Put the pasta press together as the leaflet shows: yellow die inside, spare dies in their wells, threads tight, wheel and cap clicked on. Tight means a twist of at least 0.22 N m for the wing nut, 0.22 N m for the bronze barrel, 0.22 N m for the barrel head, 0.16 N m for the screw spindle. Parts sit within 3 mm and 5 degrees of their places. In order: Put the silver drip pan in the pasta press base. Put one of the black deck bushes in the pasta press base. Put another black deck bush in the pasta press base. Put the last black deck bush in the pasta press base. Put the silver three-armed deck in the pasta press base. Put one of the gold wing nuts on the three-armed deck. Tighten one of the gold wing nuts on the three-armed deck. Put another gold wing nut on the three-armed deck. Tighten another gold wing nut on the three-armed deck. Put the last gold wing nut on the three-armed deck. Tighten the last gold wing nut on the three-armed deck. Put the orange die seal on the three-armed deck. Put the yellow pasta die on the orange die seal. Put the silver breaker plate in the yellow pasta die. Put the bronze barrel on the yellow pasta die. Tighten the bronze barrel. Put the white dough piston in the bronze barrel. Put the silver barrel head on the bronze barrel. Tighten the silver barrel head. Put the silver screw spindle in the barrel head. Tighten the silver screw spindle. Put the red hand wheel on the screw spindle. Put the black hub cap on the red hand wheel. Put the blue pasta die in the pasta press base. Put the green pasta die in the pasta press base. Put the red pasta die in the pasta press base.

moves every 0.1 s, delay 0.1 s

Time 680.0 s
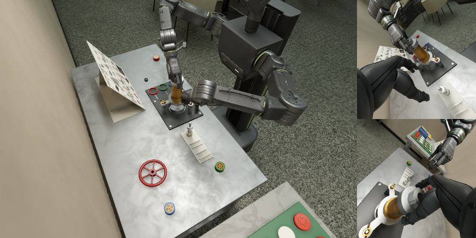C554 R497674438500600501537501407081t512492603i520585606m505588605r492534558l482533550e487625533 L514669392499600501547501412066t512500605i520421606m505421606r492466556l482467550e595637362

R502499501499439499500e494525460
R501499501499447499500r500500498e498517460
R501500500499457499500e501510464
R501499500500472499500
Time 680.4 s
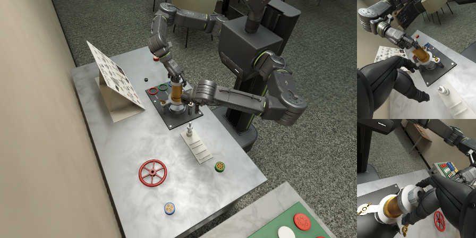C554 R498674438500600500585500447081t512492603i520585606m505588605r492534556l482533550e484634523 L514669392499600501547501412066t512500605i520421606m505421606r492466556l482467550e595637362

R501499501500485500500
hold
Rt500505501i500501500m500498500
Rt500512501i500495500m500492500
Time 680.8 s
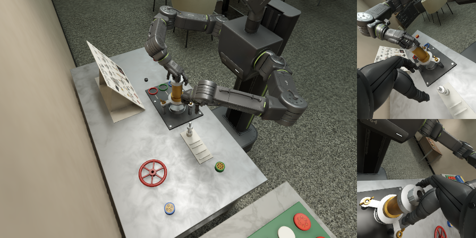C554 R498673438501600500593499463081t512492603i520585606m505588605r492534556l482533550e485635517 L514669392499600501547501412066t512500605i520421606m505421606r492466556l482467550e595637362

Rt500516501i500491500m500488500
Rt500514500i500491499m500488500
Rt500500501i500491499m500488500
Rt500503500i500499500m500499500
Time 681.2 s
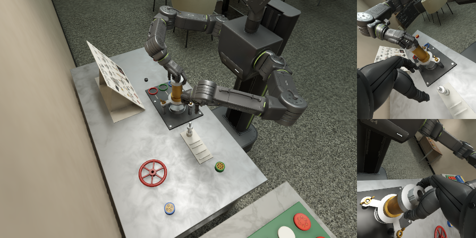C554 R497674438501600500593499463061t513503604i520577605m505575605r492534556l482533550e485635517 L514669392500600501547501412066t512500605i520421606m505421606r492466556l482467550e595637362

Rt500512500i500498501m500499500r500500499
Rt501522499i500496501m500497500r500500497l501500498
Rt501527497i500492500m500492499
Rt501525497i499490500
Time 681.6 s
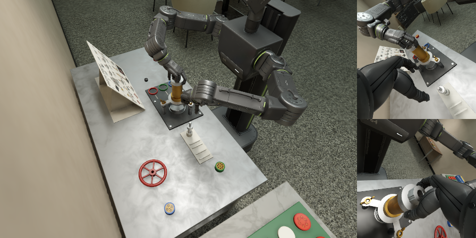C554 R497674438500600500593499463059t513504605i520577606m505574605r492534554l482533549e485635517 L514669392500600501547501412066t512500605i520421606m505421606r492466556l482467550e595637362

Rm500491498r500500498l500500498
Rr500500498
Rm500491499r500500498l500500498
Rr500500498l501501498
hold
Rr500500498l500501498
hold
R502500500500502500500r500500498
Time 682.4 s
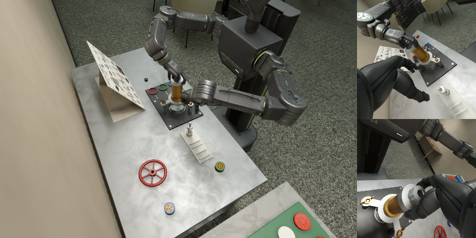C554 R497674438500600500593499463058t512504604i520576606m505574605r492534550l482534544e485635517 L514669392499600501547501412066t512500605i520421606m505421606r492466556l482467550e595637362

R502500500500505500500
R502501501500511500500
R502501501500517500500t503524497m500492499r500501499l500501499
R501501501500522500500
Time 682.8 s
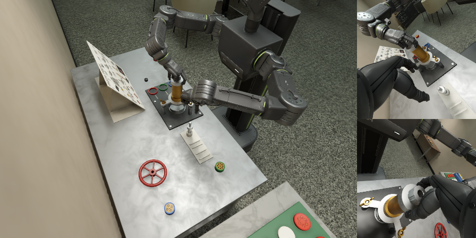C554 R497674438501600500590499457058t511504604i520576606m505573605r492534548l482534544e484635518 L514669393499600501547501412066t512500605i520421606m505421606r492466556l482467550e595637362

R501501501500525500500
R501500501500526500500
R501500501500526500500t504524498r499501499
R501501501500526500500
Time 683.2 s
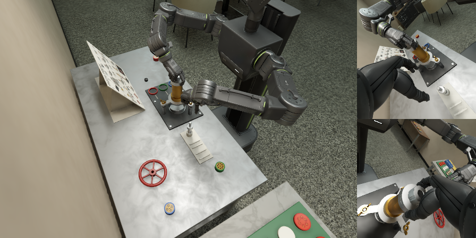C554 R497674438500600500574500433058t511504604i520576606m505573605r492535548l482535543e484633525 L514669393499600501547501412066t512500605i520421606m505421606r492466556l482467550e595637362

R501501501500526500500
R501500501500526500500
R501500501500526500500
R502501501500527500500
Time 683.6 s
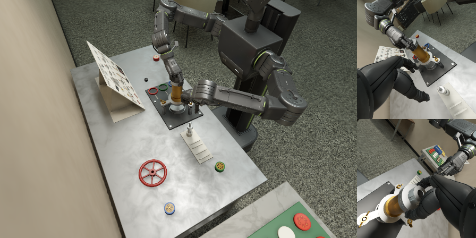C554 R497674438500600500556500417058t512504604i520576606m505573605r491536547l482535543e485631529 L514669393499600501547501412066t512500605i520421606m505421606r492466556l482467550e595637362

R502501501500527500500
R502500501500526500500
R502500501500526500500
R502501501500526500500t506524497
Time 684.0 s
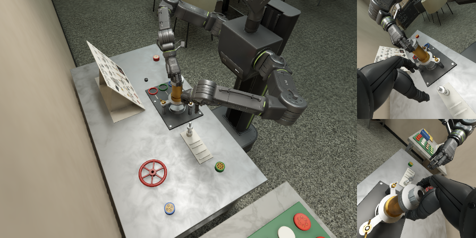C554 R497674439500600500530500405058t511504604i520576606m505573605r491536547l482535543e487627534 L514669393500600501547501412066t512500605i520421606m505421606r492466556l482467550e595637362

R502501501500526500500
R502500500500526500500
R502500500500526500500
R502500500500526500500
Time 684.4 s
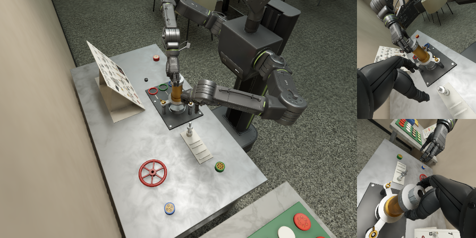C554 R496674439500600500503500400058t512504604i519576606m505573605r491536547l482535543e490620535 L514669393500600501547501412066t512500605i520421606m505421606r492466556l482467550e595637362

R502500500500526501500
R502501500500526501500
R503501500500527501500
R503500500500527500500
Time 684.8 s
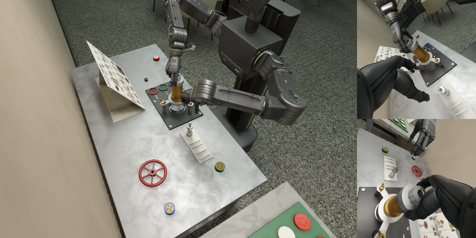C554 R497674439500600500471500404058t512504604i519576606m505573605r491536547l482535543e495611534 L514669393500600501547501412066t512500605i520421606m505421606r492466556l482467550e595637362

R502500500500527500500
R502500500500526500500
R502501500500526500500
R502501500500526500500
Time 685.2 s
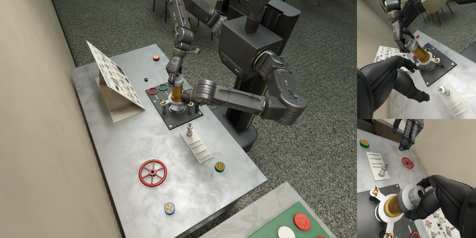C554 R497674440500600500445500416058t512504604i519576606m505573605r491536547l482535543e498606530 L514669393500600501547501412066t512500605i520421606m505421606r492466556l482467550e595637362

R502501499500526500500
R502500499500526500500
R502500499500526501500
R502501499500526501500
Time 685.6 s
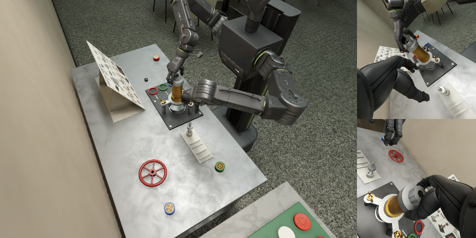C554 R497674440500600500424500434058t512504604i519576606m505573605r491536547l482535543e501603525 L514669393499600501547501412066t512500605i520421606m505421606r492466556l482467550e595637362

R502501499500527500500
R502501499500527500500
R502500499500527500500
R502500499500526500500
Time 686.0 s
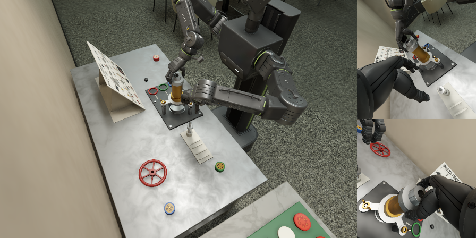C554 R497674440500600500409500459058t511504604i519576606m505573605r491536547l482535543e504600518 L514669393499600501547501412066t512500605i520421606m505421606r492466556l482467550e595637362

R502501499501526500500
R502501499501526500500t507524498m500492499
R502501499500526500500
R502500499500526500500
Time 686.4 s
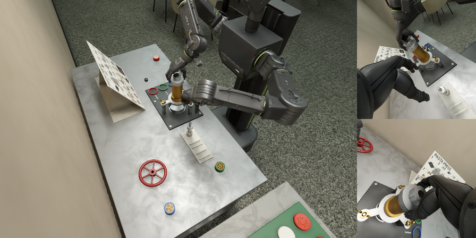C554 R498674440500600501402500482058t512504604i519576605m504573605r491536547l482535543e507599513 L514669393499600501547501412066t512500605i520421606m505421606r492466556l482467550e595637362

R502501499500526500500
R501501499500525500500
R501501499500521500500
R501501499500515500500
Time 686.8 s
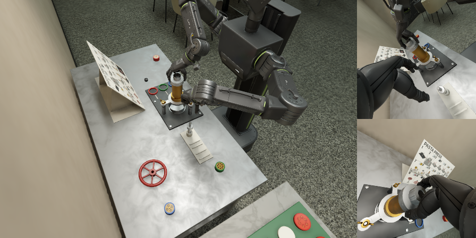C554 R498674440500600501401500512058t512505604i519576605m504574605r491536547l482535543e510599505 L514669393499600501547501412066t512500605i520421606m505421606r492466556l482467550e595637362

R500501499500509500500
hold
hold
hold
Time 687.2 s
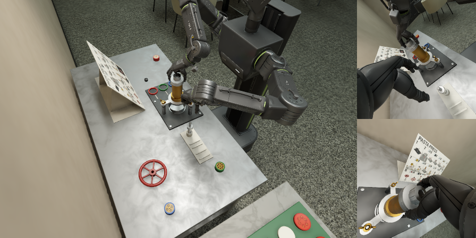C554 R498674440500600501402500519058t512505604i519577605m504574605r491536547l482535543e510599503 L514669393499600501547501412066t512500605i520421606m505421606r492466556l482467550e595637362

R500500500500500500500
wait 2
R500500500
Rt505521498i499490500m501492499
Rt502509500i500496500m500496500
Rt499500500i500501500m500501500
Rt500499500
Rt501499500i500502500m500502500
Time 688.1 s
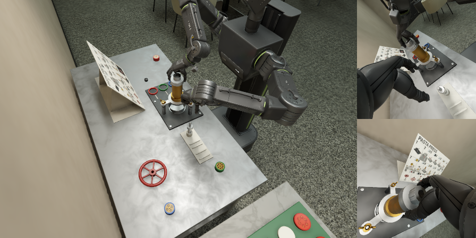C554 R498674440500600501402500519061t512503604i519578605m504575605r491536547l482535543e510599503 L514669392499600501547501412066t512500605i520421606m505421606r492466556l482467550e595637362

Rt501498500i500502500m500502500
Rt501497500i500504500m500504500
Rt501489500i500508500m501509500r500500503l500498502
Rt500489499i501508499m501510500r500499503l500499502
Rt500492499i501506499r500498506l500498505
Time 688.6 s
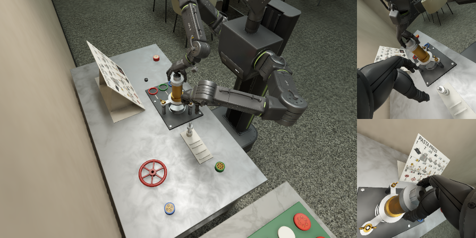C554 R498674440500600501402500519071t512499604i519583605m504580605r491536548l482535543e511599503 L514669392499600501547501412066t512500605i520421606m505421606r492466556l482467550e595637362

Ri501501500r500500503l501499503
Ri500501500r500500503l500500502
Rr500500502l500500501
Rr500500502l500500501
Rl500500501
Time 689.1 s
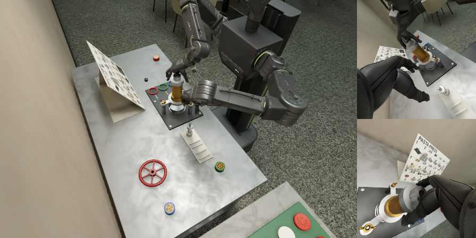C554 R498674440500600501402500519081t512491603i520587605m505587605r491534554l482533548e511599503 L514669392499600501547501412066t512500605i520421606m505421606r492466556l482467550e595637362

Rr500500501l500500501
Rl500500501
hold
Rl501500501
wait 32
R499499498
R497499493e505500492
R497500492500494500500e510494494
R498500494499484500500r500499501e511490502
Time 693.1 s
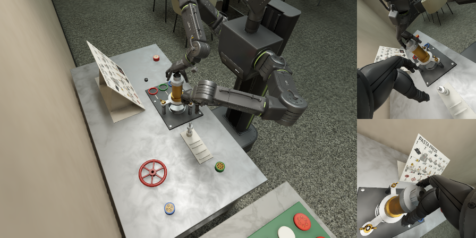C554 R498674439500600501402500520081t512491603i520587605m505587605r491534555l482533550e511599503 L514669392499600501547501412066t512500605i520421606m505421606r492466556l482467550e595637362

R498500494500470500500e501492516
R498500494500456500500r501500501e485500531
R498500495501446499500r501500502e468514543
R499500495501441499500
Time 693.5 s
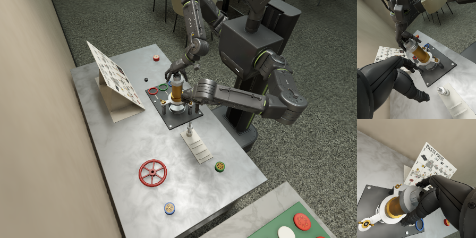C554 R498674439500600500400500495081t512491603i520587605m505587605r491533554l482533550e512596507 L514669393499600501547501412066t512500605i520421606m505421606r492466556l482467550e595637362

R500500495501440499500
R502501496500439500500r501501503
R503501497500439500500e470531541
R503501498500439500500e472535535
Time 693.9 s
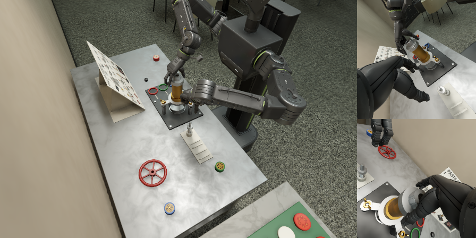C554 R496674438501600501423501436081t512491603i520587605m505587605r492533554l482533550e501603522 L514669393500600501547501412066t512500605i520421606m505421606r492466556l482467550e595637362

R503501499500439500500e473540528
R502501499499439499500e472547520
R501501499499439499500r500501504e473552510
R500500499499439499500e475553499
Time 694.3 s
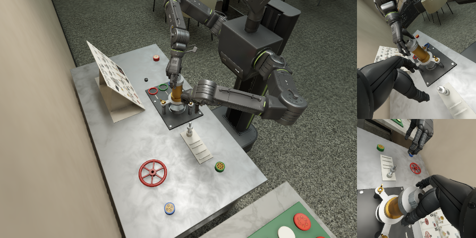C554 R497674438501600502486503401081t512491603i520587605m505587605r492534556l482533550e490619533 L514669392499600501547501412066t512500605i520421606m505421606r492466556l482467550e595637362

R500499501499439499500r499500501e479550488
R501499502499439498500r499499498e484544478
R501500502499439498500r500500498e490533469
R502500501499439498500r500500498e495525461
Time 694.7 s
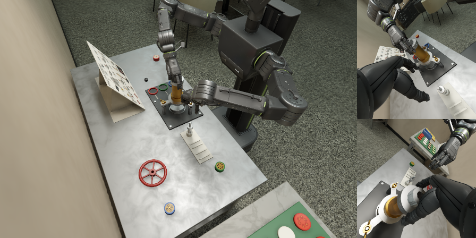C554 R497674438500600503550502413081t512491603i520587605m505587605r492534557l482533550e484632528 L514669392499600501547501412066t512500605i520421606m505421606r492466556l482467550e595637362

R502499500499445498500e500512460
R502499500499455498500e504501463
R501499501499470499500e505494474
R501499501500483500500
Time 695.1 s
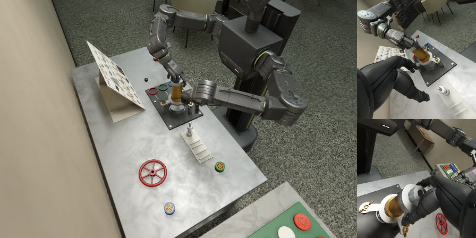C554 R497674438501600502587500450081t512491603i520587605m505587605r492534556l482533550e484635519 L514669392499600501547501412066t512500605i520421606m505421606r492466556l482467550e595637362

hold
Rt500503501i500499500m500498500
Rt500511501i500494500m500493500
Rt500515501i500489500m500487500
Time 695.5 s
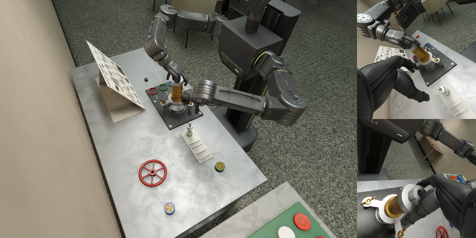C554 R497674438501600502593500464081t512491604i519586605m505587605r492534556l482533550e485634516 L514669392499600501547501412066t512500605i520421606m505421606r492466556l482467550e595637362

Rt500513500m500488500
Rt500510500i501491499m500488500
Rt500502500i500501500m501500500
Rt501510501i500497501m500498500r500500498l500500499
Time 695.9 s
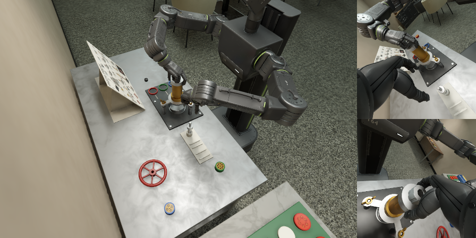C554 R497674438501600502593500464060t512503604i520576605m505574605r492534556l482533550e485634516 L514669392499600501547501412066t512500605i520421606m505421606r492466556l482467550e595637362

Rt501520499i499493501m500495499l500500498
Rt501523498i499490500m500492499r500500497
Rt502522498i499489500m500490499l501500498
Rt502522498i500488500r500500498l501500498
Rr500500498
Rr500500498l500500498
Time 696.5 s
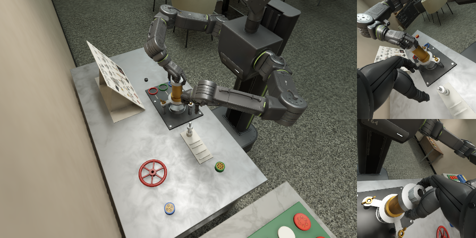C554 R497674438501600502593500464058t512505605i520576605m505573605r492534552l483533546e485634516 L514669392499600501547501412066t512500605i520421606m505421606r492466556l482467550e595637362

Rr500500498l500500498
hold
Ri499488500r500500498l500500498
hold
R501499502500501500500
R501500502500505500500t503522498r500501498l500501499
R501500502500510500500
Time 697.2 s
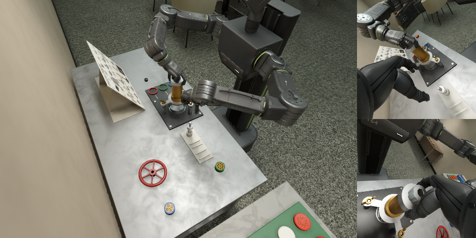C554 R497674438501600502593500463058t512505605i520576605m505573605r492534549l482533543e485633516 L514669392499600501547501412066t512500605i520421606m505421606r492466556l482467550e595637362

R501501502500516500500
R500501502499521500500
R500501502499524500500r499501499l500501500
R500500502499525500500
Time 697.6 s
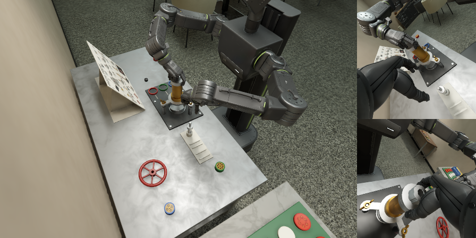C554 R497674438501600502585500448058t511505605i520576605m505573605r492535547l482534543e485633519 L514669392499600501547501412066t512500605i520421606m505421606r492466556l482467550e595637362

R500500502500526500500
R500501502500526500500
R501501502500526500500t505523498r500501500
R501500502500526500500
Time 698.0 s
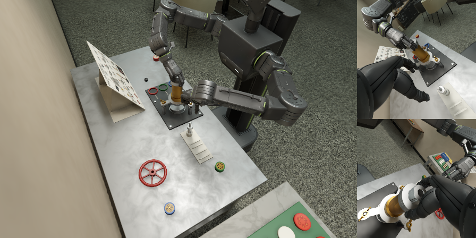C554 R497674438501600502568500427058t511505605i520576605m505573605r491535547l482535543e485631526 L514669392499600501547501412066t512500605i520421606m505421606r492466556l482467550e595637362

R501500502500526500500
R501500502500526500500
R501501502499526500500
R501500502499526500500
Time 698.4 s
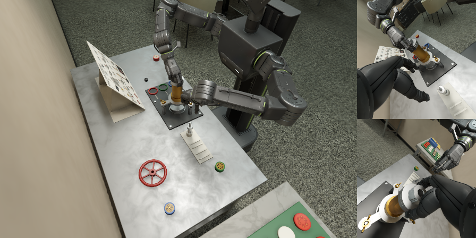C554 R496675438502600501542500409058t512505605i520576605m505573605r491536547l482535543e487626532 L514669392500600501547501412066t512500605i520421606m505421606r492466556l482467550e595637362

R501500502499526500500
R501500502500526500500
R502501501500526500500
R502500501500526500500t505523498i498489500
